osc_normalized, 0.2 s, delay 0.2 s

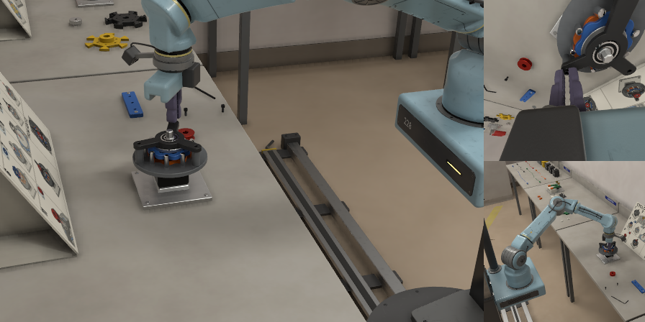R 657 -28 120, 0 -1 -100, 59 81 -1, 7. Base. Camera 921 1212 743, -26 -83 -49, -96 29 2

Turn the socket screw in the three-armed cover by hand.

[0.000, 0.000, 0.000, 0.001, -0.001, -0.004, 0.42, 0.000, 0.000, 0.000]
